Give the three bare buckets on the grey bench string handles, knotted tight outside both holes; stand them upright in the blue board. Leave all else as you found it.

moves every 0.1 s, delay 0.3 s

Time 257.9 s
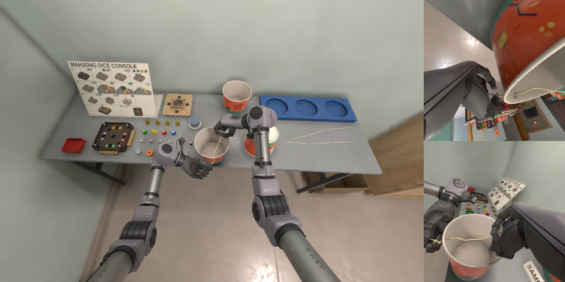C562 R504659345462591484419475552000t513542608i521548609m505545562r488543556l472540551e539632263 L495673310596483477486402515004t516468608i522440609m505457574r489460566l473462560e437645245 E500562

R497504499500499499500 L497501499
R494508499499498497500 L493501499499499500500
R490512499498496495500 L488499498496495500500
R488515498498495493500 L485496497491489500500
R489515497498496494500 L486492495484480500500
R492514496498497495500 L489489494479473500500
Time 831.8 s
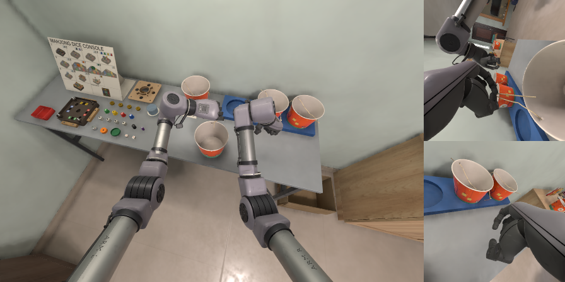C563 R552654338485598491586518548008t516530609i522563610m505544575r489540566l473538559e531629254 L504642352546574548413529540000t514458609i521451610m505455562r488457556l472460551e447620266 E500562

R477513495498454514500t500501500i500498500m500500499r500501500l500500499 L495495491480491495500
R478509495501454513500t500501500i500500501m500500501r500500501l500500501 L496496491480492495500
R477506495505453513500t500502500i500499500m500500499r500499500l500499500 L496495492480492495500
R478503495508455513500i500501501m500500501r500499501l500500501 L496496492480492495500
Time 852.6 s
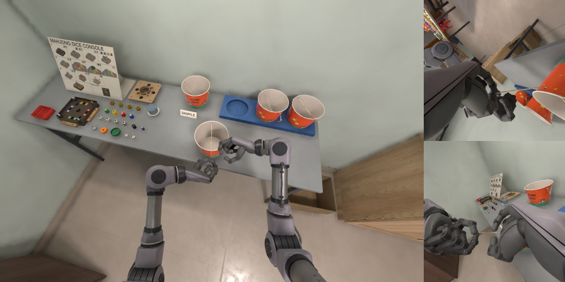C562 R508651311424548456449498586004t516533609i522560610m505543574r489540566l473537559e554652231 L502648306563511577433458561000t514458608i521452609m505455563r488457556l472460551e451655212 E500562

R499499498
hold
L500500500
hold
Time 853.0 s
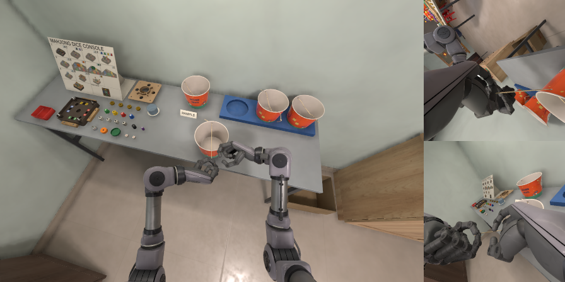C562 R506650308418540460458504591004t516533609i522560610m505543574r489540566l473537559e553653227 L502645305561514578431463561000t514458608i521452609m505455563r488457556l472460551e451655212 E500562

Rt500499500 L500500500499500500500
R498499501502497500500 L500500500
R496498502504493501500
R491497503507487502500
R488496504509483503500
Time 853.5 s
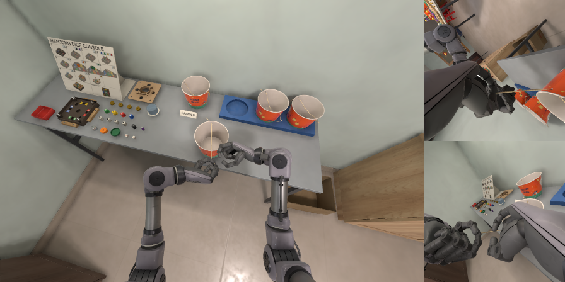C563 R504647301417540461459503591004t516533609i522560610m505543574r489540566l473537559e549650220 L499642299562515577431463563000t514458608i521452609m505455563r488457556l472460551e447652206 E500562

R487497503509483503500
R487499500507486502500
R488503496504492501500
R490505494
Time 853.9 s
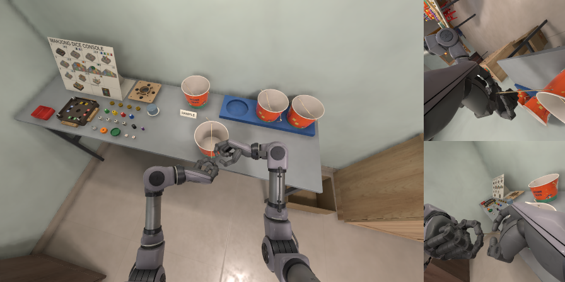C562 R503649309424542450443494582005t516532609i522560610m505543574r489540566l473537559e551651234 L502645305561515578430463562000t514458608i521452609m505455563r488457556l472460551e451655212 E500562

R493505494
R496503496
hold
hold
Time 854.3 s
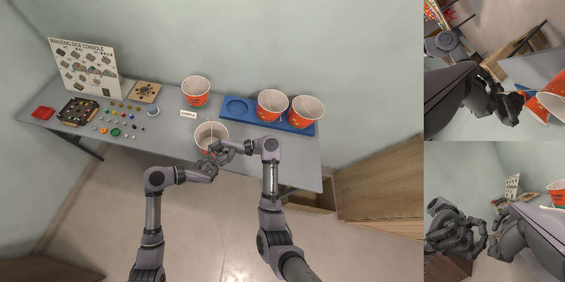C563 R496647300430544444434487574005t516532609i522560610m505543574r489540566l473537559e543646230 L499642299562515577431463563000t514458608i521452609m505455563r488457556l472460551e447652206 E500562

hold
R499500499
hold
R499501499
hold
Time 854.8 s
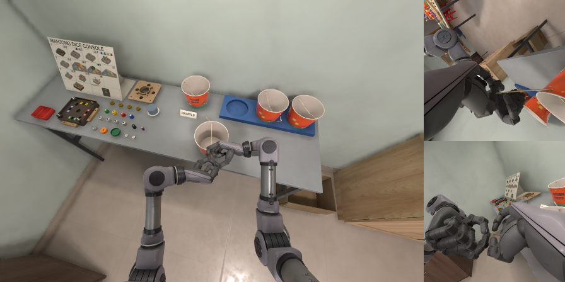C563 R495648300430544444434488574005t516532609i522560610m505543574r489540566l473537559e542646230 L500642299562515577431463563000t514458608i521452609m505455563r488457556l472460551e447652206 E500562

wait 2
Rt500504500i500496500
Rt500505500i500495500
Rt500505500i500495500
Rt500504500i500495500
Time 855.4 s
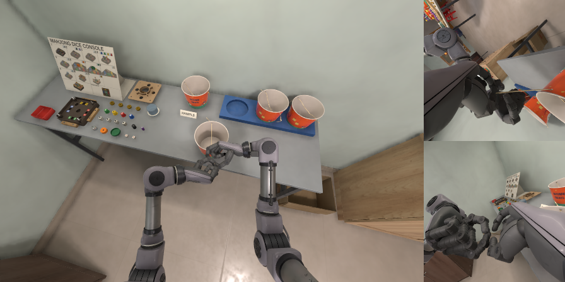C563 R495648299430544444434488574004t516532609i522560610m505543574r489540566l473537559e542647229 L499642299562515577431463563000t514458608i521452609m505455563r488457556l472460551e447652206 E500562

Rt500503500i500495500
Rt500503500i500495500
Rt500504500i500495499
Rt500505499i500495498
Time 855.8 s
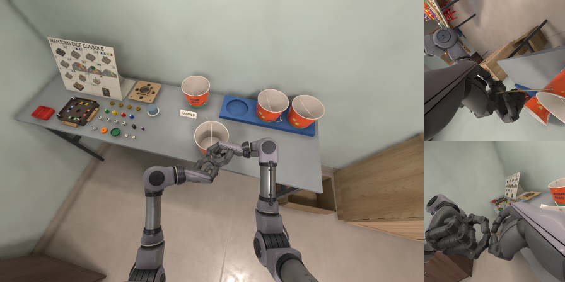C563 R495648299430544444434488574000t516537609i522555610m505543574r489540566l473537559e542647229 L499642299562515577431463563000t514458608i521452609m505455563r488457556l472460551e447652206 E500562

Rt500505499i500495498
Rt500506499
Rt500501499i500499499
Rt501504497i500496497m500500499r500500499
Rt501506496i500494496m500500497r500500497l500500498
Lt503495497i500505496m500500501l500500501
Rm500500497r500500497l500500497 Lt502500498i500499498m500501505r500502504l500501504
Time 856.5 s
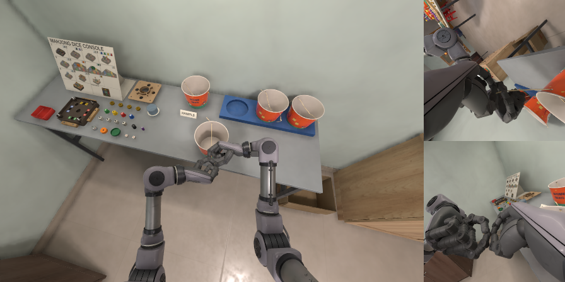C563 R495648299430544444434488574000t515541609i521550610m505543574r489540566l473537559e542647229 L499642299562515577431463563000t514458608i521452609m505455563r488457556l472460551e447652206 E500562

Rm500500497r500500497 Lt502507500i501491500m500502508r500501505l500501506
Rm500500497r500500497l500500498 Lt502509501i501489501m500500506r500503508l500500506
Rm500500497r500500497l500500498 Lt501510501i501489501m500500506r500502507l500501505
Rm500500497r500500497l500500498 Lt500505501i500495501m500500505r500501505
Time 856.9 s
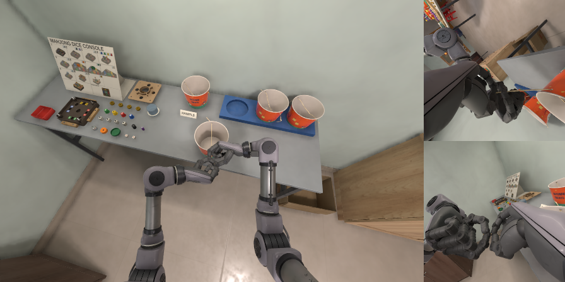C563 R495648299430544444434488574000t515541609i521549610m505543570r489540562l473537556e542647229 L499642299562515577431463563000t515459607i521449608m505457567r488458559l473461554e447652206 E500562

Rm500500497r500501498l500501498
Rr500501498 Lm500500502
Rm500501498r500501499l500501499 Lt500499500i500501500
Rr500501499l500501499
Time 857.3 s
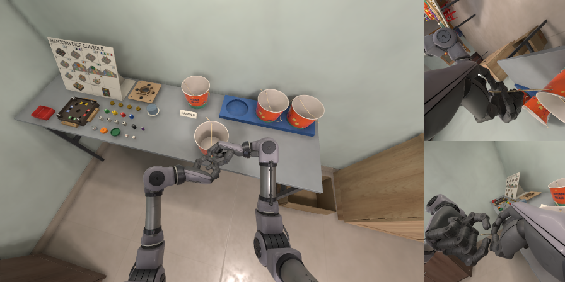C563 R495648299430544444434488574000t515542609i521549610m505543566r489540559l473537554e542647229 L499642299562515577431463563005t515468609i522439610m505457574r489460566l473462559e447652206 E500562

Rr500501499
Rl500501499
L499500499
L497499496
L493499493503501501500
R501500500499502499500 L488500491508503503500
R502499501496506497500 L482501492517507506500
